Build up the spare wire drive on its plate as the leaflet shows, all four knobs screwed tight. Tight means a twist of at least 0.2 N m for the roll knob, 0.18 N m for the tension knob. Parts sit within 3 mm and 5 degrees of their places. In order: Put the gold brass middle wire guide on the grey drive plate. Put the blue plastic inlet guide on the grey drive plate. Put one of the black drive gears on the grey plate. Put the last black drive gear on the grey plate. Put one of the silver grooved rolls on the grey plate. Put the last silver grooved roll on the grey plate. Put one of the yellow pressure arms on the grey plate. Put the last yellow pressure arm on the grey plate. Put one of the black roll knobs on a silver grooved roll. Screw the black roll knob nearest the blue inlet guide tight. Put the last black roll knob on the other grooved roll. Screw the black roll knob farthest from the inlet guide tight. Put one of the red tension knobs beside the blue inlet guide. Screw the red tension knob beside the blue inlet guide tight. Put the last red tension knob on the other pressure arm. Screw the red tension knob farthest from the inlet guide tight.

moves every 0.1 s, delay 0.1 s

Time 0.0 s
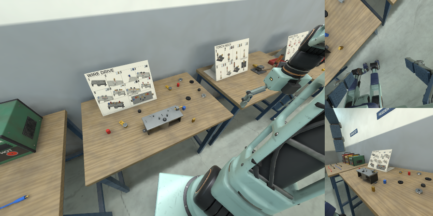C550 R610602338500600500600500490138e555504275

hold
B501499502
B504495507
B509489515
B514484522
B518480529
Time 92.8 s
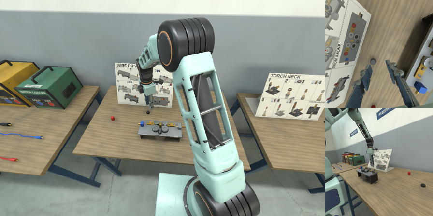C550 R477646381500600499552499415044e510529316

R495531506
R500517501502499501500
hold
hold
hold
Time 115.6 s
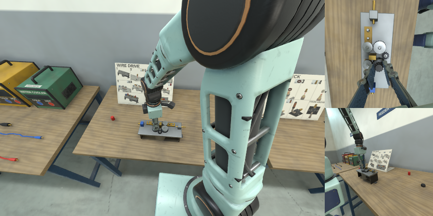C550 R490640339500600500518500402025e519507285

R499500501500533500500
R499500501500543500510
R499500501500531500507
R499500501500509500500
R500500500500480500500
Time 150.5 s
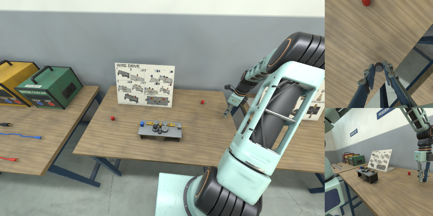C550 R609655374501600501570499571025e576534313

R473453491499494501500
R461463487499491501500
R453475483499489500500
R447486482499488500500
R446493482499488501500
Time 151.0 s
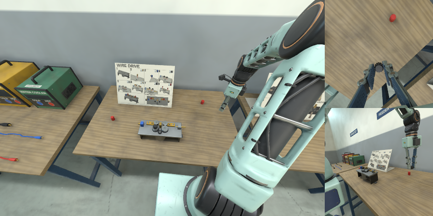C550 R589635367501600501558499581025e564517300

R444496482499487501500
R444497481499487501500
R445497481500487501500
R444496480500487501500
R445496481499488500500
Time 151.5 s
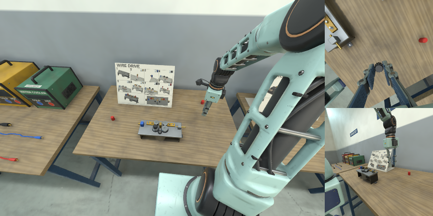C550 R559633356501600501537499593025e551508289

R445497481499488500500
R445497482499487501500
R445496481500487501500
R446497482500487501500
R444497482499487501500
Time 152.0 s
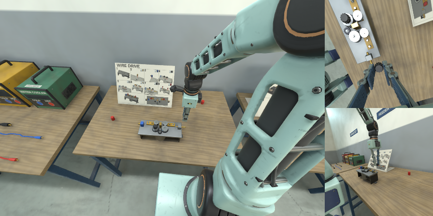C550 R528631346501600501513499599025e541504281

R448500482499488501500
R453503484500490501500
R466508489500493501500
R482512494499496501500
R492511498499498501500
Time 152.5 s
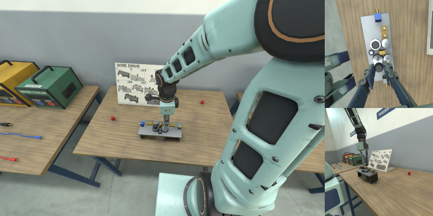C550 R504633338501600500495500600025e535504280

R498507500
R500505500
R501505500
hold
R500501500
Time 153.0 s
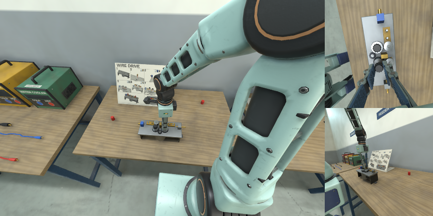C550 R503637337500600500494500600025e534505284

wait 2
R500501500
R501503500
R501505500
R501504500
R500503500
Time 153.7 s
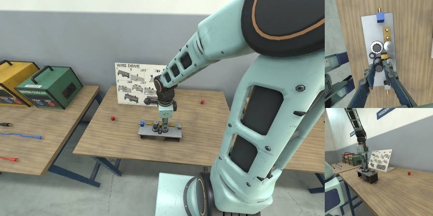C550 R503638337500600500494500600025e534505285

R500503500
R500503500
R500503500
R500503500
R500503500
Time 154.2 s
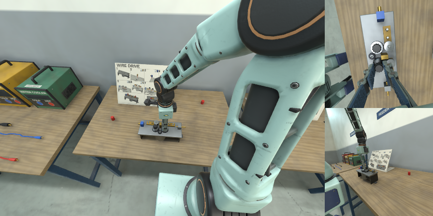C550 R503640338500600500494500600025e534506286

R500503500
R500500500
hold
hold
hold
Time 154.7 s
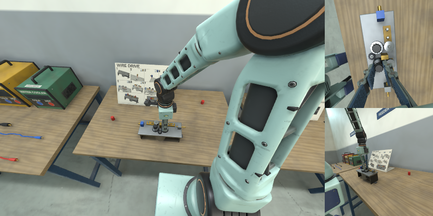C550 R503640338500600500494500600025e534506287

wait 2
R500500500500521500504
R500500500500542500500
R500500500500549500500
R500500500500550500500
R500500499500551499500
